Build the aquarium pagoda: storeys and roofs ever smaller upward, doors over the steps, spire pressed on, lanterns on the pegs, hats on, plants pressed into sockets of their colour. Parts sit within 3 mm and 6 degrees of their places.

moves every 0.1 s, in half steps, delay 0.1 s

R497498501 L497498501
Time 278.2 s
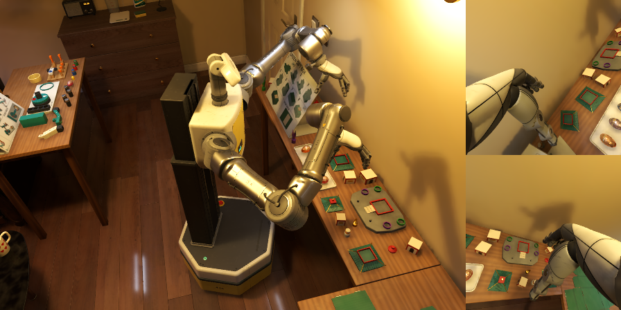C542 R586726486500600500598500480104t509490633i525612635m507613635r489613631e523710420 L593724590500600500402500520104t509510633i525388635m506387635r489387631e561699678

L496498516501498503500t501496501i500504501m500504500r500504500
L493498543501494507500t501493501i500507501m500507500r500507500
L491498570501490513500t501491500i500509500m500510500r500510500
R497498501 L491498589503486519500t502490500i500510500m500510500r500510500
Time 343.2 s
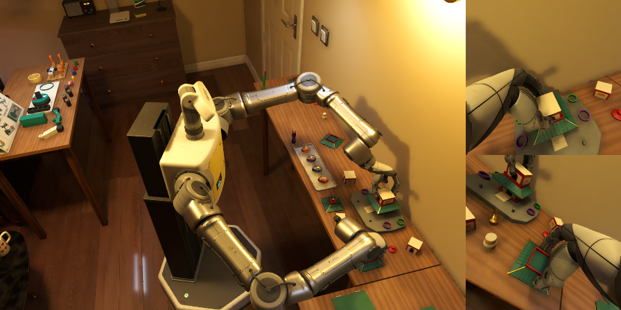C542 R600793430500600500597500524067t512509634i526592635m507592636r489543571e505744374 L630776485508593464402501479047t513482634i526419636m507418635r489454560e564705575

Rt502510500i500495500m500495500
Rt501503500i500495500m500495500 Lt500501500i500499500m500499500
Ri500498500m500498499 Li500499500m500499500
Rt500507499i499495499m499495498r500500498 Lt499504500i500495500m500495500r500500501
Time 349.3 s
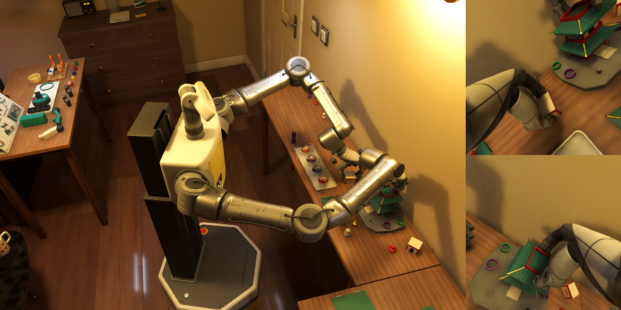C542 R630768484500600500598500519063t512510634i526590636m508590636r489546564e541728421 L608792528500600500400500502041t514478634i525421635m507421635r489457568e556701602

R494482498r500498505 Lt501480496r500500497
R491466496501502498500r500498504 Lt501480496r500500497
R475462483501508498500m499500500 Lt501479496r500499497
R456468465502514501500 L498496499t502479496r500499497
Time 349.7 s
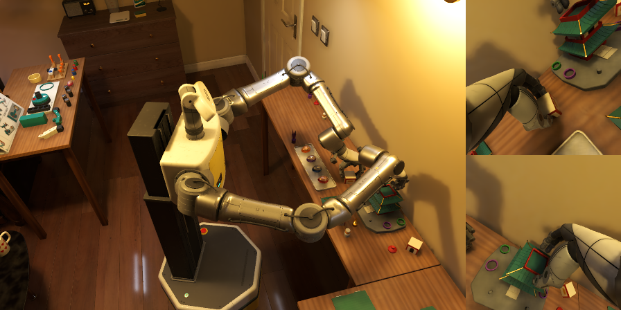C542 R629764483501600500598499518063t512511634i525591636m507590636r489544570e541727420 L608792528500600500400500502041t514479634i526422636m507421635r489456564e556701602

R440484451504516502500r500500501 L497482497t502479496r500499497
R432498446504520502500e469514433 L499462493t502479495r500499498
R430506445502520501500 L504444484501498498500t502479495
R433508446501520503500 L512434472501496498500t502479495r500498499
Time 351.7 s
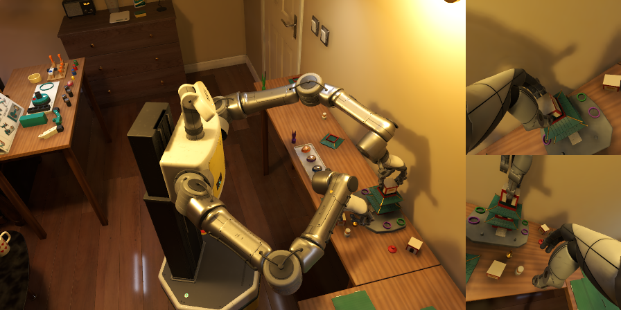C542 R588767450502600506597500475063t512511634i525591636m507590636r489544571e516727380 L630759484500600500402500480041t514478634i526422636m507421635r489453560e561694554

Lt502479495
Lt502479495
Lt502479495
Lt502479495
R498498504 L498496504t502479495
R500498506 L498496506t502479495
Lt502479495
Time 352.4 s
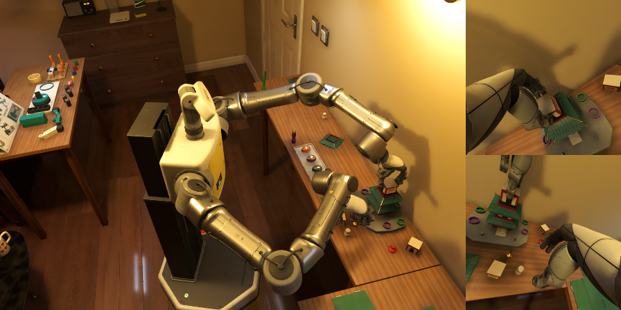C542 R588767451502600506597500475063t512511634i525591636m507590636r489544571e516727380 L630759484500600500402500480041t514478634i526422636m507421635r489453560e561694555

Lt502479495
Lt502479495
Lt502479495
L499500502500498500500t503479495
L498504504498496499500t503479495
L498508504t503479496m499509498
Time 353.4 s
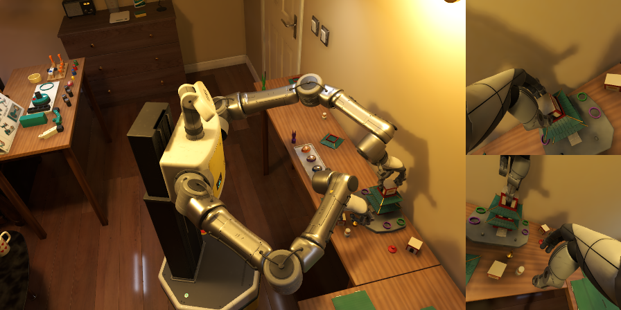C542 R588767451502600506597500475063t512511634i525591636m507590636r489544571e516727381 L630762484500600499402500478041t514478634i526422636m507421635r489453560e562695555

Lt503480495
Lt503479495
Lt503479495
Lt503479495
Lt501488498i499506499m500506499
Lt500499500i500501500m500501500
Lt500501500i500499500m500499500
hold
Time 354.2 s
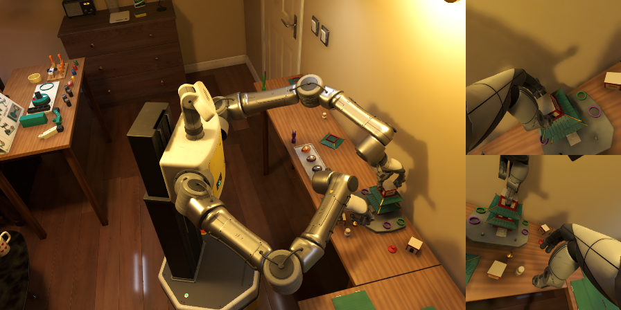C542 R588767451502600506597500475063t512511634i525591636m507590636r489544571e516727381 L630763484501600499402500478043t514480634i526421636m507420636r489453560e562696555

Lt500500499i500499500m500499500
Lt500501500i500499500m500499500
Lt499504500i500495500m500495500
Lt499507500i500492499m500493499r500502505
Lt499505500i500493500m500494500
Lm500497500r500501506
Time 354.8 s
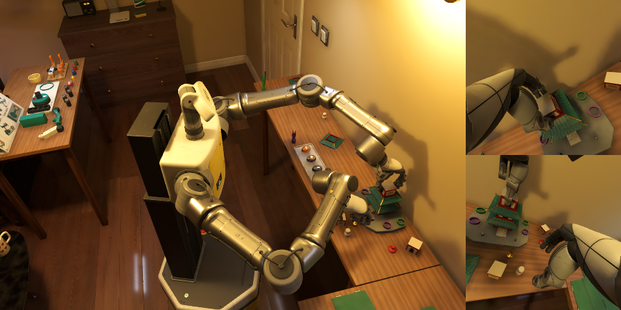C542 R588767451502600506597500475063t512511634i525591636m507590636r489544571e516727381 L630764484500600499402500478056t513485634i526413635m507414635r489455563e562696555

Li500499500r500501506
Lr500501505
L498490504
L497470507
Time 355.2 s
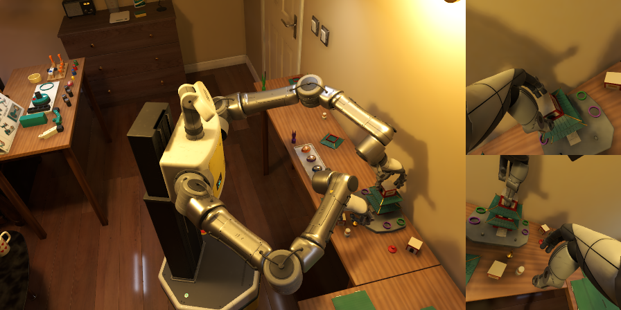C542 R588767451502600506597500475063t512511634i525591636m507590636r489544571e516727381 L630763484500600499402500478059t512487634i526411635m507412636r489456570e562696555

L493460523r500500501
L485464552
L480476580
L476488598
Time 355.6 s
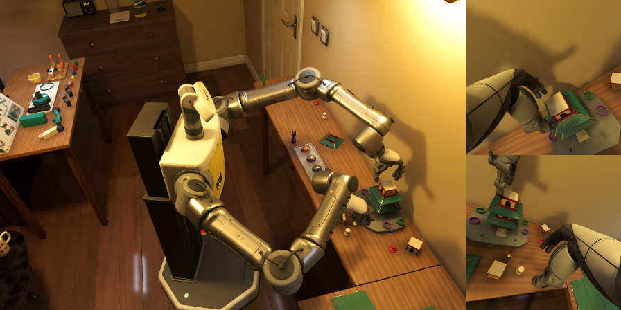C542 R588767451502600506597500475063t512511634i525591636m507590636r489544571e516727381 L629757489501600499402501478059t512487634i526411635m507412636r489456571e561692561

L475496607
L474500610e480484596
L472500610502498501500
L471500607
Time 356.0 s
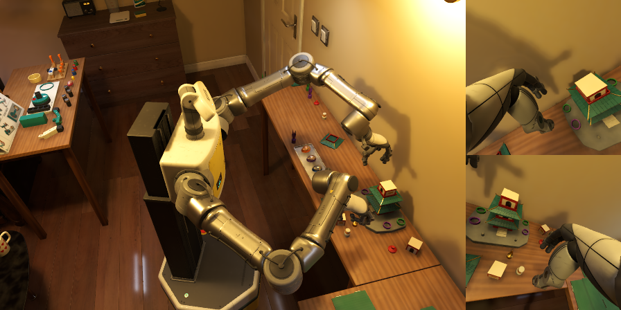C542 R588767451502600506597500475063t512511634i525591636m507590636r489544571e516727381 L624756511501600499402501479059t512487634i526411635m507412636r489456571e557687583

L473502608501496503500
L474508608501494503500
L475512607501488503500
L473518606501482503500
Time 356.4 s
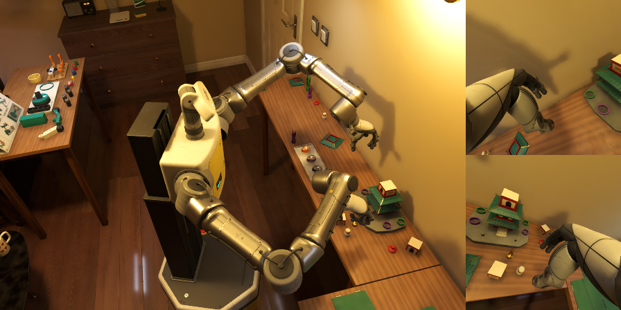C542 R588767451502600506597500475063t512511634i525591636m507590636r489544571e516727381 L617757537502600499403501475059t512487634i526411635m507412636r489456571e550685603

L472524603501476503500
L473530601502472501500
L476532600502470501500
L475534598502468501500e472510540
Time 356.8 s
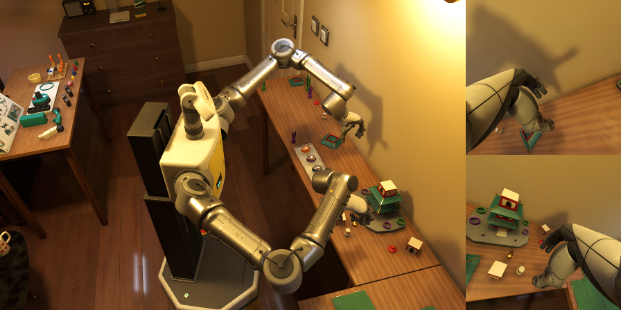C542 R588767451502600506597500475063t512511634i525591636m507590636r489544571e516727381 L612763559501600499410501457059t512487634i526411635m507412636r489456571e542687617

L474534600502466501500e474510537
L475534598502468501500e474512537
L475534596501468503500
L477532592501470503500
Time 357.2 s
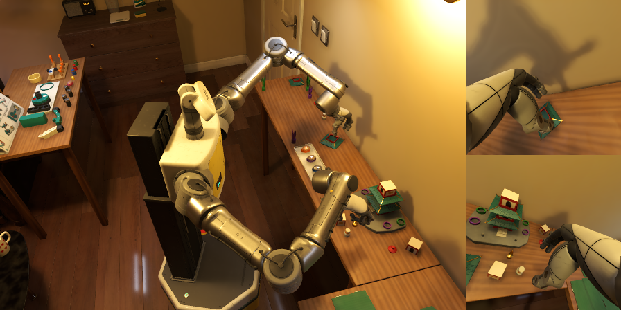C542 R588767451502600506597500475063t512511634i525591636m507590636r489544571e516727381 L607771581501600500422501437059t512487634i526411635m507412636r489456571e534689627

L479532576502474501500
L486536548500484500500
L493530523500492500500
L497516507
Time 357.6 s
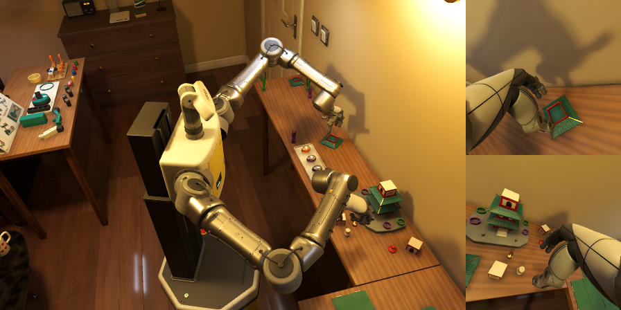C542 R588767451502600506597500475063t512511634i525591636m507590636r489544571e516727381 L603779595500600499433499425059t512487634i526411635m507412636r489456571e530693633

hold
hold
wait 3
L497496497
L498496495
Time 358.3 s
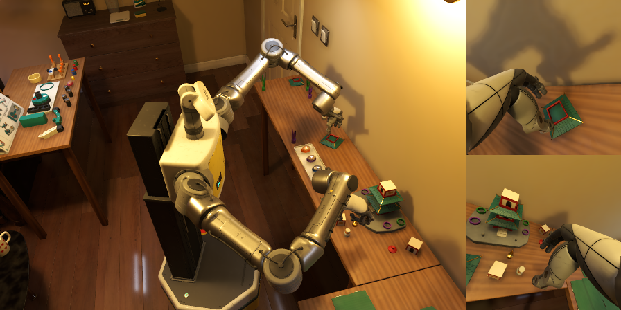C542 R588767451502600506597500475063t512511634i525591636m507590636r489544571e516727381 L603780595500600500434500425059t512487634i526411635m507412636r489456571e530694633

hold
hold
hold
L499516497
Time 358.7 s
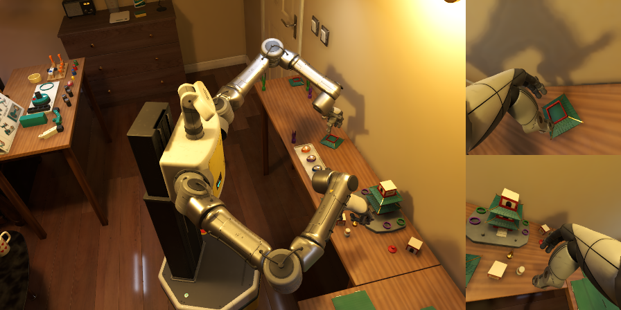C542 R588767451502600506597500475063t512511634i525591636m507590636r489544571e516727381 L603780595500600500434500425059t512487634i526411635m507412636r489456571e530693633

L499532497
L499544497
L500544496
L497538497
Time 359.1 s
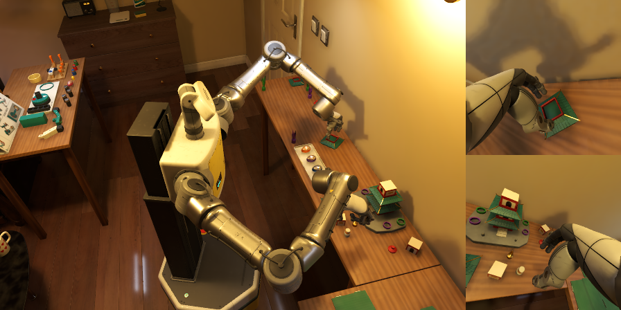C542 R588767451502600506597500475063t512511634i525591636m507590636r489544571e516727381 L603786594500600500434500425059t512487634i526411635m507412636r489456571e532696632

L496526498
L496514498
Le508498490
hold
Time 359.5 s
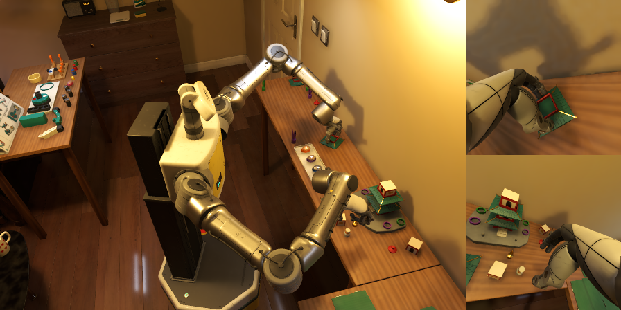C542 R588767451502600506597500475063t512511634i525591636m507590636r489544571e516727381 L603793594500600500434500425059t512487634i526411635m507412636r489456571e535699631

hold
Lt500498500i500502500m500502500
Lt501495500i500505500m500506500
Lt501492500i500508500m500509500
Lt501496500i500505500m500505500
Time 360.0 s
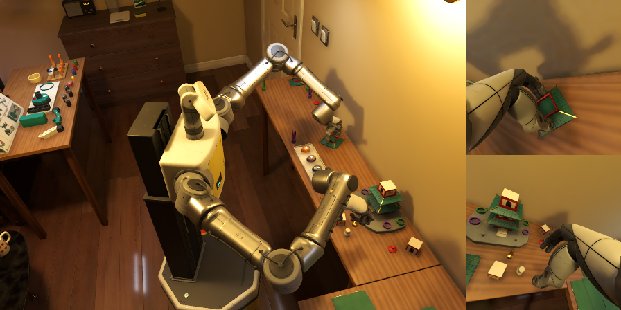C542 R588767451502600506597500475063t512511634i525591636m507590636r489544571e516727381 L603793594500600500434500425055t513485634i526414635m507414636r489456571e535698631

Lt501496500i500505500m500505500
Lt500498500i500501500m500502499
Lt500491499i499504499m500505498r500500498
Lt501484498i499506499m499507498r500500497
L498494499t501483497i499507499m499508498r500500497
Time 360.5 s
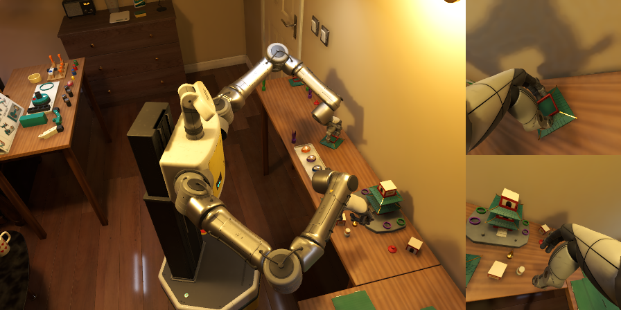C542 R588767451502600506597500475063t512511634i525591636m507590636r489544571e516727381 L603793594500600500434500425044t514480634i526420635m507420635r489456570e535698631

L499480497t501482497i499509499m500510498r500500497
L499462491503502499500t501483497r500500497
L504452469503506499500t501483496r500500497
L512450444500510500500t501483496r500499497
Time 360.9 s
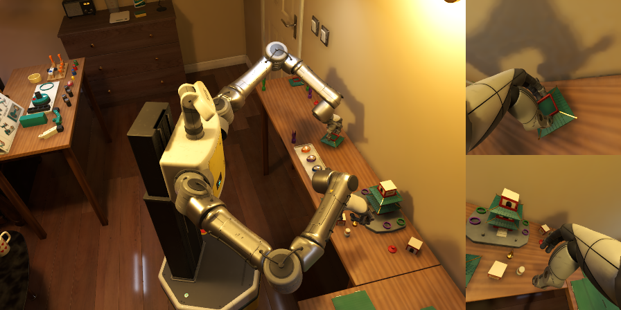C542 R588767451502600506597500475063t512511634i525591636m507590636r489544571e516727381 L604788593500600501433501426043t514479634i525421635m507421636r489456566e534697631

L516452424500512500500t501482496r500499497
L519454413500514500500t501483496r500499497
L519456406500516500500t501483496r500499497
L519456406500516500500t501483497
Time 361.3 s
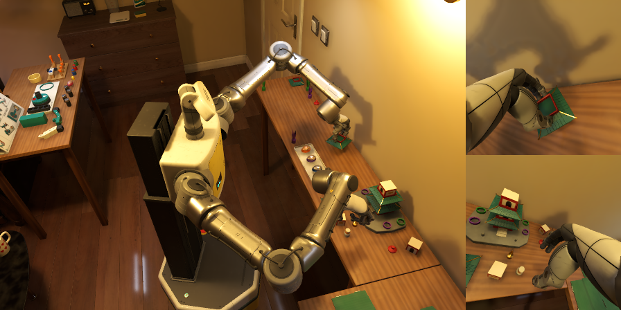C542 R588767451502600506597500475063t512511634i525591636m507590636r489544571e516727381 L608778576500600500426500432043t514479634i525421636m507421636r489455562e539693624

L521458409500516500500t500483497r500499499e535482441
L521456409498516499500t500483497
L519456408498516499500t500482497
L519456408500516500500t500482497
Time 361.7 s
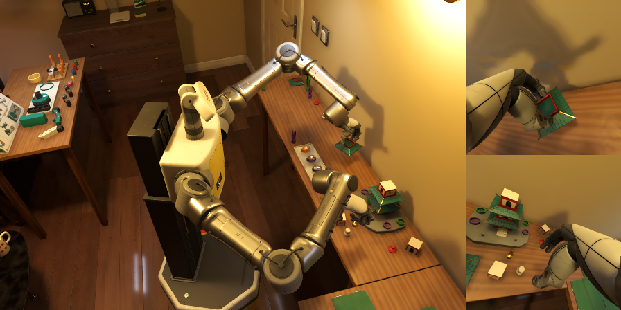C542 R588767451502600506597500475063t512511634i525591636m507590636r489544571e516727381 L613769556500600500419500442043t514480634i525421636m507421636r489454561e546689612

L519456408500516500500t500482497
L519458408498516499500t500482496
L521458409498516499500t500482496
L521456409500516500500t500482496
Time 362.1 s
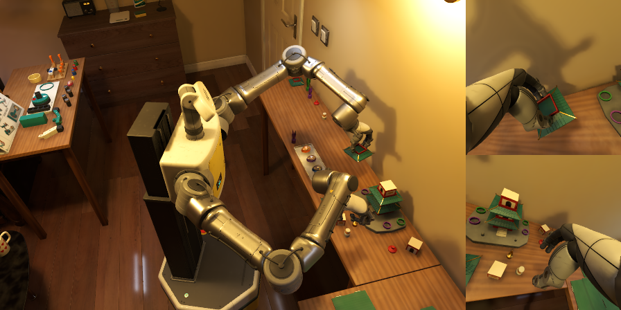C542 R588767451502600506597500475063t512511634i525591636m507590636r489544571e516727381 L617761536499600500412500452042t514479634i525421636m507421636r489454561e552687599

L519458408501516498500t500482496i500508498
L519464408499516497500t500482496
L519468406498516499500t500482496
L520474404498516499500t500482497
